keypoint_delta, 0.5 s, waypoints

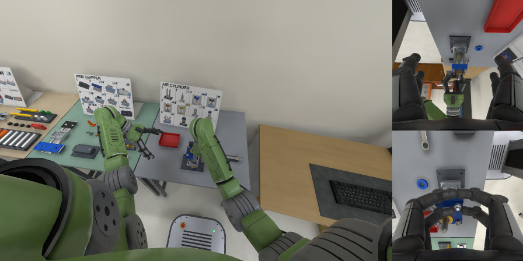R 19 695 332, -1 100 0, -13 0 -99, 0, tips 18 -6 129, 18 4 129, -18 12 131, -18 -12 131. L -216 646 380, 64 76 -10, 15 0 99, 126, tips 18 74 147, 18 -74 147, -18 -74 147, -18 74 147. Base. Camera 847, 0 81 59, 100 0 0

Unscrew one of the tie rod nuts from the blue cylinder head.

R500501501503500515498500487t500491501i500511501m500505499r500496499 L500500501500501499500500499 B500500500
